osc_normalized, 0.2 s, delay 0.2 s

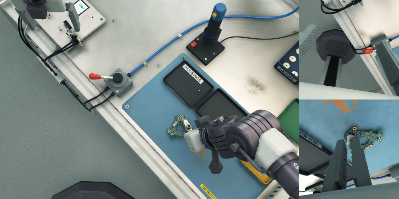R 386 -387 30, 23 19 -96, -45 89 7, 10. L 619 -10 198, 0 0 -100, 0 -100 0, 104. Camera 209 -266 862, 31 1 -95, 3 -100 0

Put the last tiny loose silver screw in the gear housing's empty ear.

[0.214, -0.015, 0.005, -0.082, 0.030, 0.258, 0.67, 0.000, 0.000, 0.000, 0.000, 0.000, 0.000, -1.00]
